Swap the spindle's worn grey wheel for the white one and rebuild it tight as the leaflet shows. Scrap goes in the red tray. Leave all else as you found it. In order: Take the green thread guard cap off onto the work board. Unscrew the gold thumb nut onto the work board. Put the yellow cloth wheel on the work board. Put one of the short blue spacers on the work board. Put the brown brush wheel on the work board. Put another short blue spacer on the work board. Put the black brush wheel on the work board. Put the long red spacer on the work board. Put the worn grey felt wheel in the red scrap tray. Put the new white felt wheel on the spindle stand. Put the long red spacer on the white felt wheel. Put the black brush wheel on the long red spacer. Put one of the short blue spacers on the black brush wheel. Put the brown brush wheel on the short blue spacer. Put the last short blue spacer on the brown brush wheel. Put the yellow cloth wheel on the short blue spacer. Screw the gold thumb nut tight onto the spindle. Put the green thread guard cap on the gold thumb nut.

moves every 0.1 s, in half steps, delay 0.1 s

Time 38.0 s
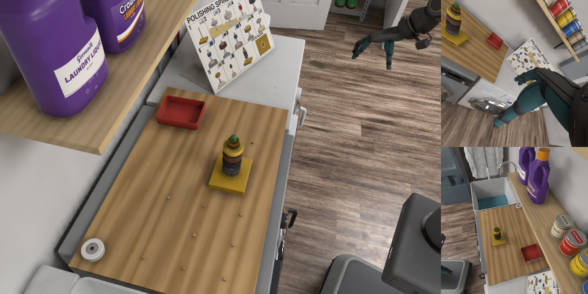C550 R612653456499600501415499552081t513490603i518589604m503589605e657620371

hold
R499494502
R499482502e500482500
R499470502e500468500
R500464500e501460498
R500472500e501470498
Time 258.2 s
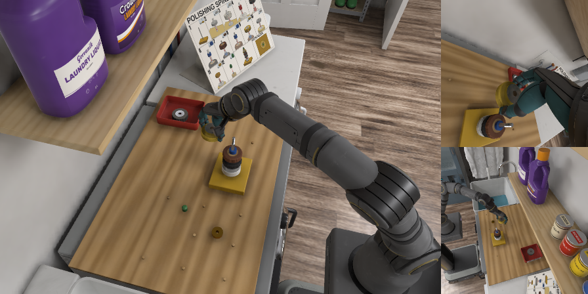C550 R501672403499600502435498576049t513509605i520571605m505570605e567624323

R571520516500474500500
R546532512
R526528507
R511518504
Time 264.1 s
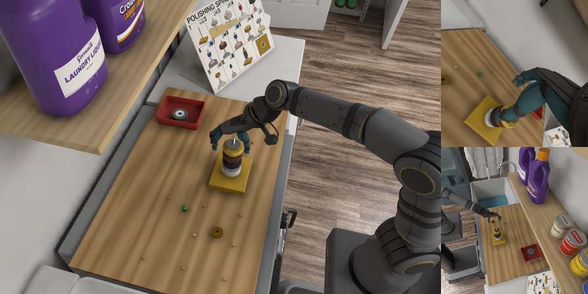C550 R510677390500600501401500512069t513498605i520580605m506581605e587615332

R476516400497374501500
R478524408497374501500
R480534416497374501500
R480548420497382501500
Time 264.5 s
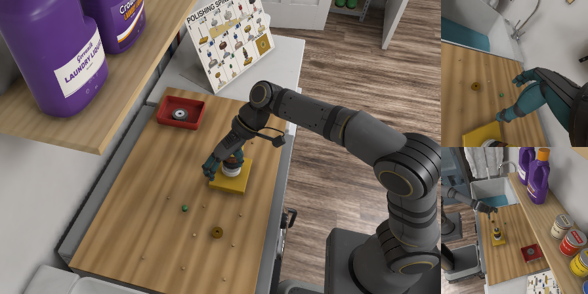C550 R505680374499600501415500447069t513498605i520580605m506581605e580617333

R480576420497414501500
R479606418
R486630430
R494638449e461526488
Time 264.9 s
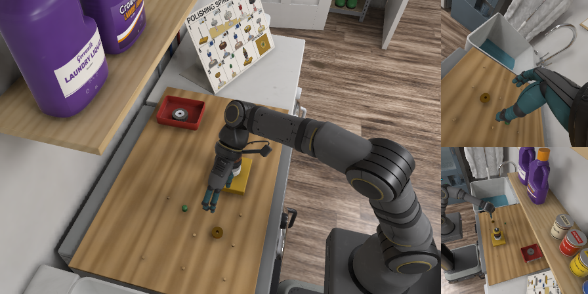C550 R501692361499600500447499416069t513498605i520580605m506581605e569622334

R498624471
R499598486
R498560495500500500500
R501530498
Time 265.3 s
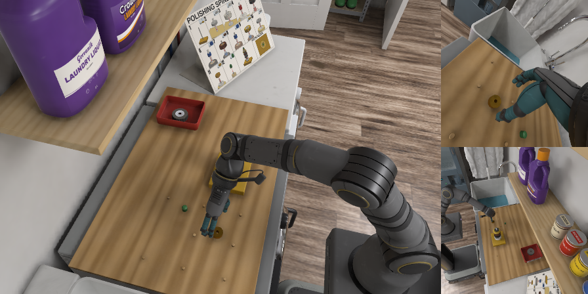C550 R501710356499600499448499415069t513498605i520580605m506581605e564627333

hold
hold
hold
hold
R502520501t500505500i500494500m500494500
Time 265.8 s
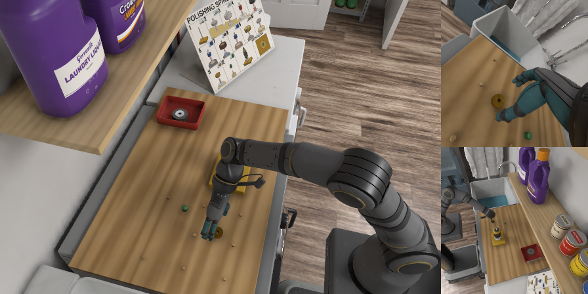C550 R501713356499600499448499415069t513498605i520580605m506581605e562628333

R504542502t500511500i500488500m500489500
R504560505t500511500i500488500m500488500
R503562504t500509500i500495500m500495500
R503546504t500503500i500497500m500496500
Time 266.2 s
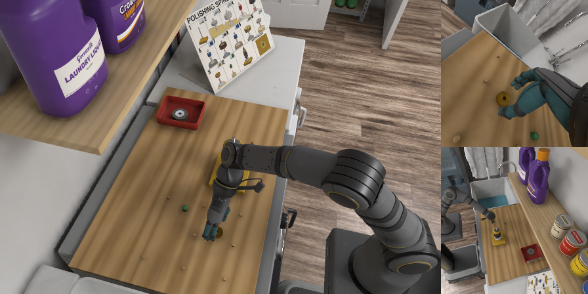C550 R501720356499600499448499415049t513508605i520569605m506570605e560629334

R502526501t500499500i500499500m500499500
Rt500503500i500496500m499496500
Rt500501500i500499500m500498500
Rt500504500i500498500m500498500
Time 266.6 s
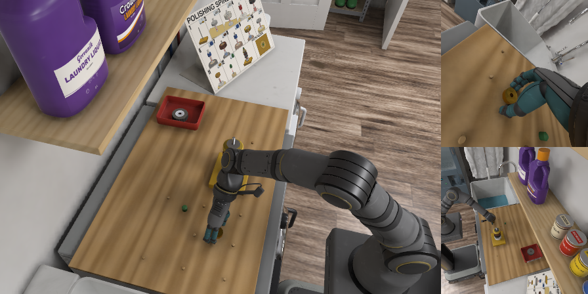C550 R501724356499600499448499415044t513510605i520566605m505567605e558632335

Rt500501500i500501500m500501500
Rt500502500i500497500m500497500
Rt500507500i500495500m500495500
Rt500505500
Rt500505500i500495500m500495500
Rt500505500i500495500m500495500
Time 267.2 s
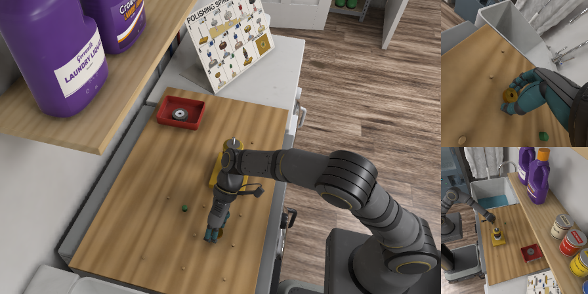C550 R501724356499600499448499415034t513516605i520562605m506563605e558632335

Rm500495500
Rt500503499i500499499m500499499
Rt500508498i500497499m500497499
Rt501515496i499494498m500494497
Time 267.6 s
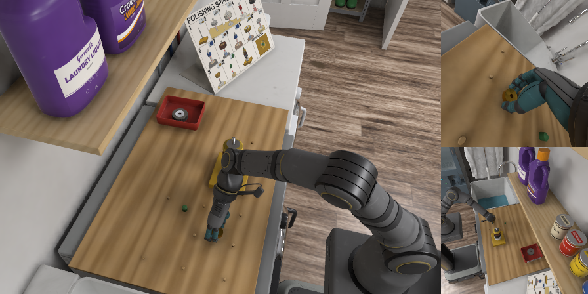C550 R501724356499600499448499415028t513519605i520559605m506559605e558632335

Rt501515496i499492499
R499496502t501515496i499491498m499492497
R499480502
R498456504m500492498
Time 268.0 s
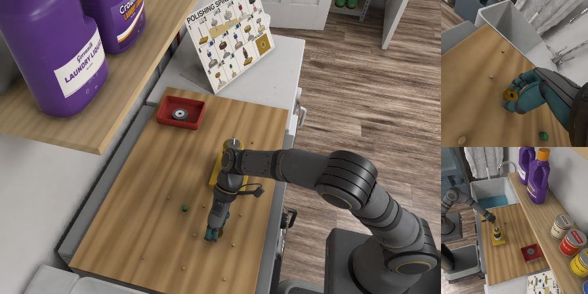C550 R501724356499600499448499415025t513521604i520558605m505559605e558632335

R497420501
R496390503e541462484
R501362507e550458484
R505346516
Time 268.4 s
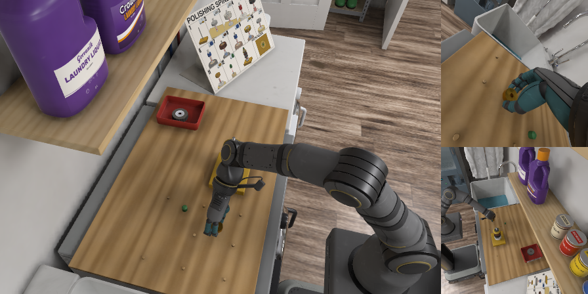C550 R501714356499600499448499415025t513521604i520558605m506558605e562628334

R509344537
R514352562
R521376594500498500500
R529402621
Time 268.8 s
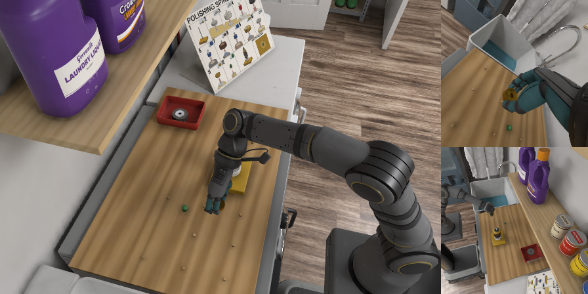C550 R502690361498600500448499415025t513521604i520558605m506558605e569623334

R533436644498496499500
R534464658498496499500
R532484662
R534494654500496500500
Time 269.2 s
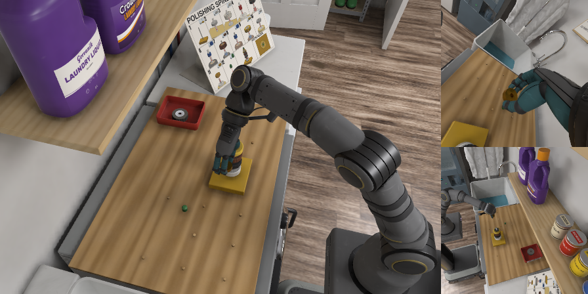C550 R506677381499600499449499414025t513521604i520558605m506558605e566627344

R528500627
R521504594
R512504557500498500500
R507502529
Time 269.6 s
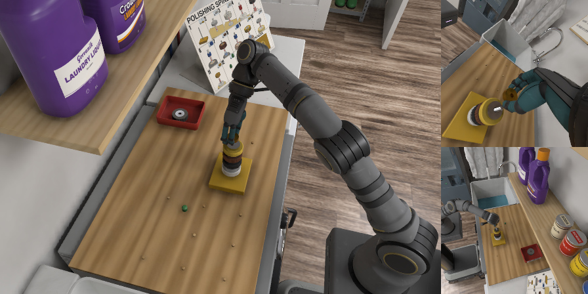C550 R511676403499600499451499413025t513521604i520558605m506558605e563639361

hold
hold
hold
hold
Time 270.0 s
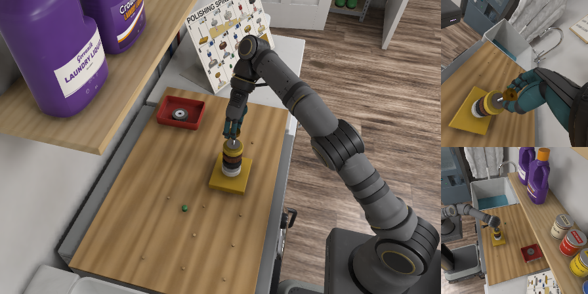C550 R512677406499600499451499413025t513521604i520558605m506558605e563642365

hold
R499506497
R497512496
R497512496
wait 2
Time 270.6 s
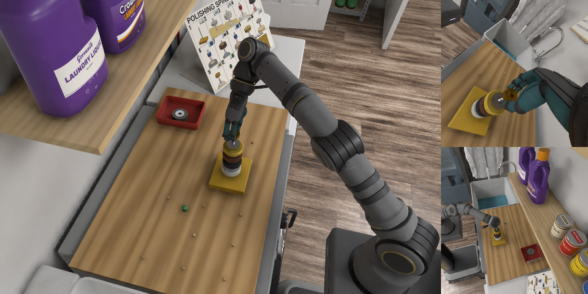C550 R511678406499600499451499413025t513521604i520558605m506558605e563642364

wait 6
R500502500
R500506500
R500508500t502515496e494502494
R501508498
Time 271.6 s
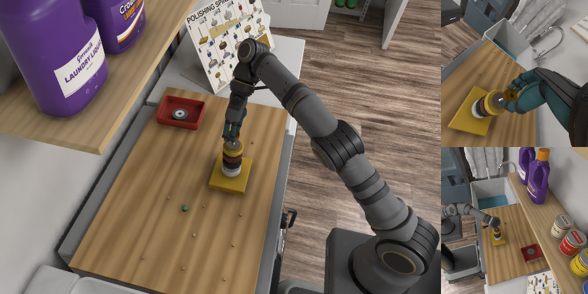C550 R511679406499600499451499413025t513521604i520558605m506558605e563642364

R501506498
hold
hold
R500500500
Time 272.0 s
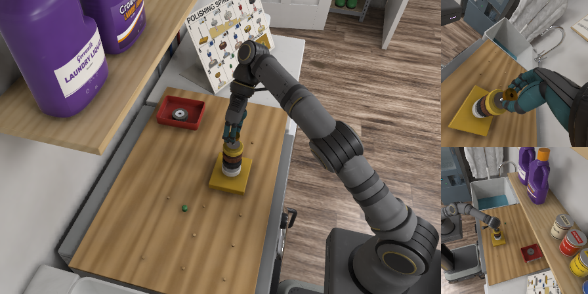C550 R511680406499600499451499413025t514520604i520558605m506558605e562642363

hold
hold
hold
R500508500
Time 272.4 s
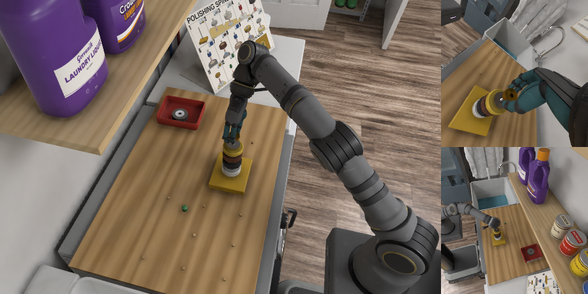C550 R511680406499600499451499413025t514520604i520558605m506558605e562642363

R500516500
R500522500
R500524500
hold
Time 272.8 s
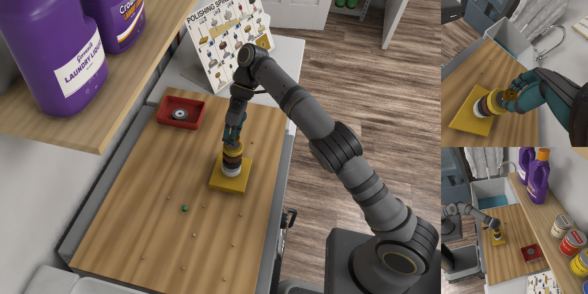C550 R511683406499600499451499413025t514520604i520558605m506558605e562642363

hold
hold
hold
R499500497500506500500
R499500497500514500500
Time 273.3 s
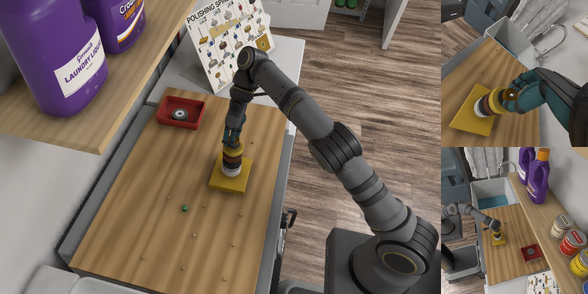C550 R511685406499600499451499413025t514520604i520558605m506558605e562642362

R498500499500526500500
R498500499500544500500
R500500500500578500500
R500500500500610500500e529420411
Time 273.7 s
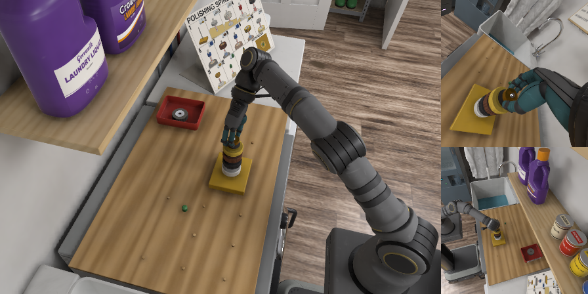C550 R511685406499600499441499419025t513520604i520557605m506558605e562639360

R501500498500634500500
R501500498500644500500
R501500498500648500500
R501502498500650500500e555448396
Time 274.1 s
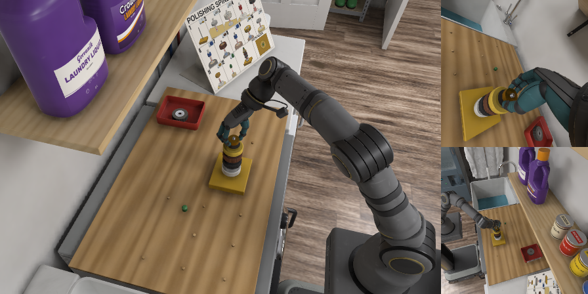C550 R512685406499600501404499471025t513520604i520557605m506557605e568626345

R503502499500652500500
R502504501500652500500e492500386
R502502501502650501500
R500500500504650500500
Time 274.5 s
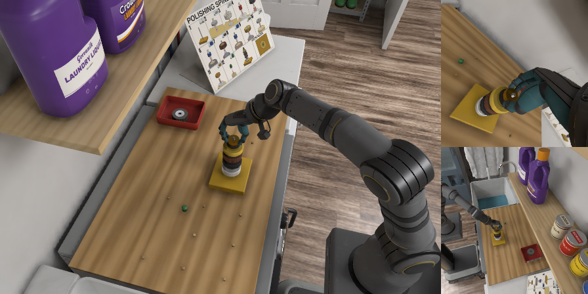C550 R513685406501600500414501551024t512521604i521558605m506559605e574620329

R500498500504650500500
R498496499504650500500e369654418
R497498501505652498500
R497498501504652497500
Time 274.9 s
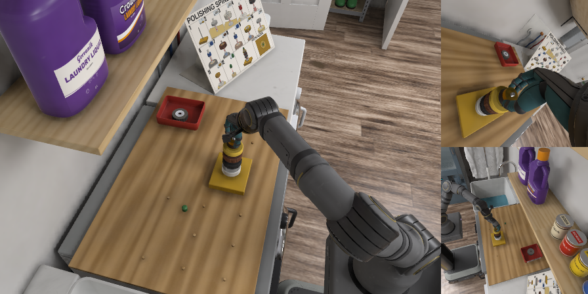C550 R514685405500600499477501597025t514521604i521558605m506559605e557635311

R499500502504652497500
R502500501502652496500
R502500501502652496500
R502500501500644496500
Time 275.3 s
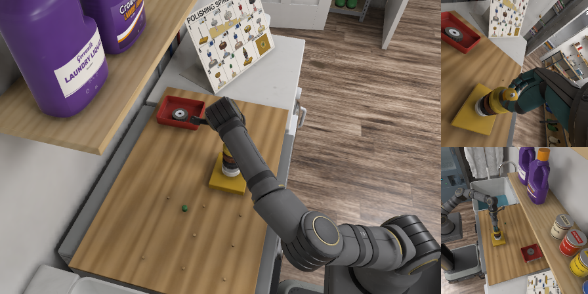C550 R513685404500600500556500583025t513521604i521558605m506559605e543654318

R503500499499606497500
R504500500499562497500
hold
hold
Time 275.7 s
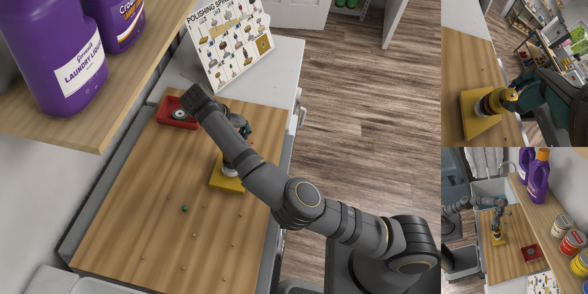C550 R513685404501600500594499533025t513521604i521558605m506558605e542658339

hold
hold
R500498500500496500500t501511498i498494499m500495498
R500498500500488500500t500504499i499498499m500498499
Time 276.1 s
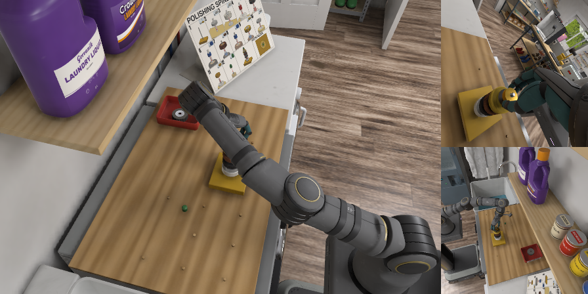C550 R513685404501600500596499529025t514521604i521558605m506558605e542658341

R500498500500464500500t500499500i500501500m500501500e491500447
R498498499500434500500t500499500i501501500m500501500
R498498499500400500500t500499500i501502500m500502500
R498498499500374500500t500498500i500502500m500502500e512470358
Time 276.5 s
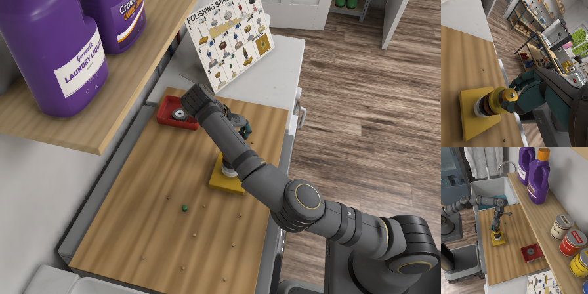C550 R513685404501600500590499543028t514519604i521559605m505559605e541658335

R501498498501360498500t500494500i500506500m500506500
R503498499503352499500t499493500i499507500m500507500
R503500499503350499500i499505500m500507500
R503502499503350499500m500502500e592376466
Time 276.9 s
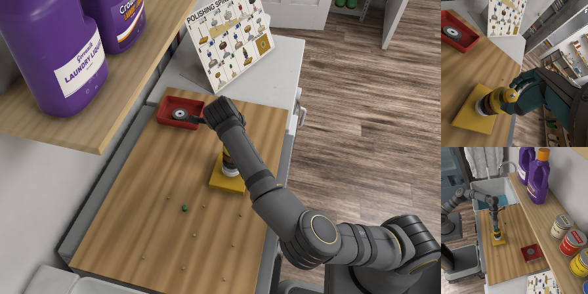C550 R513684404500600499540500592038t514515604i521564605m505565605e545651314

R502504501503350499500
R502504501503352499500
R502504501502352501500
R502500501503350504500e615412627
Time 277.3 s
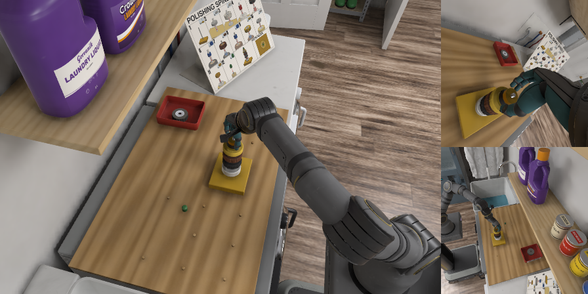C550 R514685405501600500460501592043t513512604i520566605m505567605e560630314

R499492502502350505500
R497486501503348506500
R496486503502348505500
R496490503499348506500
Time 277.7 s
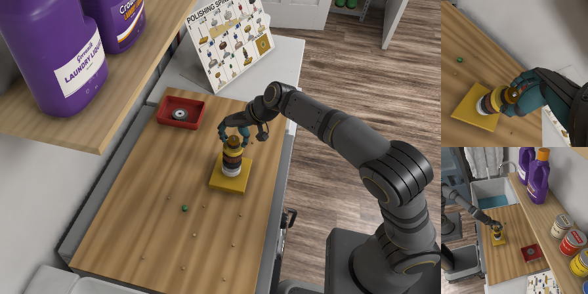C550 R513686406502600500406501535043t513512604i520566605m505567605e574620333

R499496502497348505500e443570610
R501498503496350503500
R504502502496350503500
R504502500496356500500
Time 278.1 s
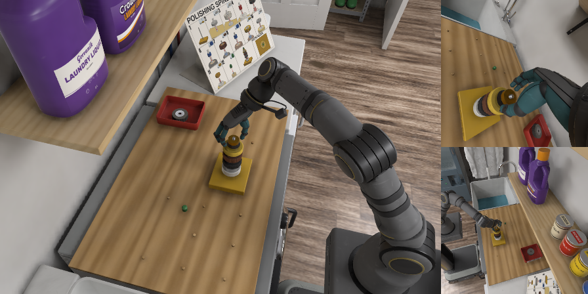C550 R511684406499600502411500455043t513512604i520566605m505567605e566629349

R506504501496394500500
hold
hold
hold
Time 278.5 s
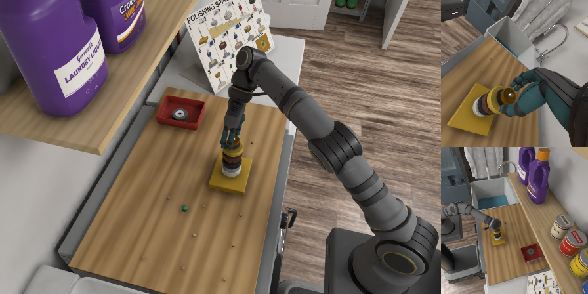C550 R511685406499600500455499411043t513512604i520566605m505567605e562643363

hold
hold
Rt500504500i500498500m500497500
R502500501500504500500t500506500i500492500m500491500
R502500501500508500500i500495500m500495500
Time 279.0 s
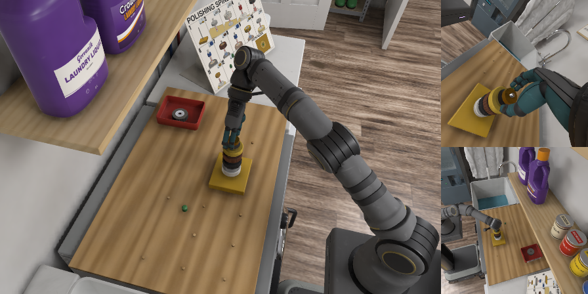C550 R511685406499600499458499409042t513512604i520566605m505567605e562644364

R502500501500514500500t499504500i500496500m500495500
R500500500500524500500t499504500i500496500m500496500
R500500500500540500500t500504500
R498498499500572500500t500504500m500499500e513442443
